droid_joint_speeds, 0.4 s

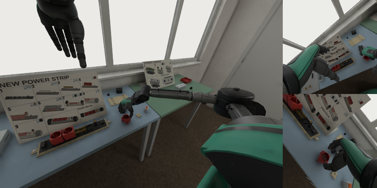R joints 82 72 -86 112 65 -46 27, 525 -245 72, 1 1 -100, 93 37 1, 55, tips 15 12 124, 24 82 126, 6 82 125, -10 40 66, -21 39 60. L joints 113 3 -60 81 61 -112 66, 492 -74 424, 0 0 -100, -100 0 0, 96, tips 15 12 123, 21 -106 124, 4 -106 125, -13 -107 122, -28 -104 102. Torso joints 219. Base. Camera 144 -53 508, 66 -51 -55, -57 -82 9

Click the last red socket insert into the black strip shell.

[-0.05, -0.01, -0.02, -0.02, -0.05, 0.05, 0.02, 0.43, 0.000, 0.000, 0.000, 0.000, 0.000, 0.000, 0.000, 0.000, 0.000, 0.000, 0.000, 0.000, 0.000, 0.000, 0.000, 0.00, 0.00, 0.00, 0.00, 0.00, 0.00, 0.00, 0.00, 0.000, 0.000, 0.000, 0.000, 0.000, 0.000, 0.000, 0.000, 0.000, 0.000, 0.000, 0.000, 0.000, 0.000, 0.000, 0.000, 0.000, 0.000, 0.000]
